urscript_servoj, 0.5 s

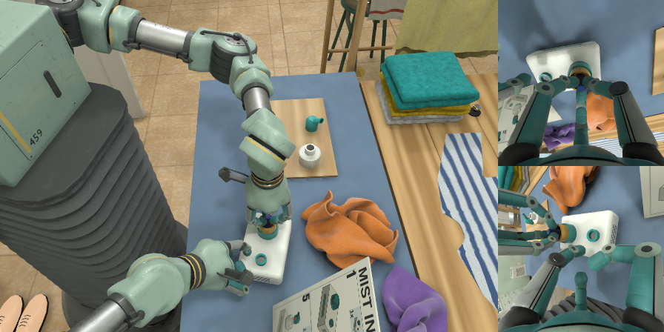R joints 89 45 -116 114 -136 24 28, 518 -72 908, 37 64 -67, -34 -58 -75, 9, tips 0 0 147, 16 9 108, -16 9 108. L joints 77 11 -78 78 -144 119 140, 539 19 912, -2 0 -100, -42 91 1, 9, tips 0 12 146, 10 -6 146, -12 -6 146. Torso joints 381. Base. Camera 663 -376 1636, -22 57 -79, 95 29 -6
servoj([1.5501, 0.7772, -2.0224, 1.9865, -2.3678, 0.4167, 0.4852]) # right
rq_move(238) # right
set_thumb([0.000, 0.000, 0.147]) # right
set_index([0.016, 0.009, 0.108]) # right
set_middle([-0.016, 0.009, 0.108]) # right
servoj([1.3428, 0.1935, -1.3673, 1.3656, -2.5137, 2.0802, 2.4402]) # left
rq_move(240) # left
set_thumb([0.000, 0.012, 0.146]) # left
set_index([0.010, -0.006, 0.146]) # left
set_middle([-0.012, -0.006, 0.146]) # left
set_torso([0.381])
set_base([0.000, 0.000, 0.0000])

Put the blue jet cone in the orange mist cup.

rq_move(237) # right
set_index([0.017, 0.010, 0.108]) # right
set_middle([-0.017, 0.010, 0.108]) # right
servoj([1.3383, 0.1926, -1.3683, 1.3595, -2.5153, 2.0745, 2.4386]) # left
rq_move(255) # left
set_thumb([-0.001, 0.005, 0.142]) # left
set_index([0.002, -0.001, 0.141]) # left
set_middle([-0.004, -0.001, 0.142]) # left
set_base([0.000, 0.000, -0.0003])
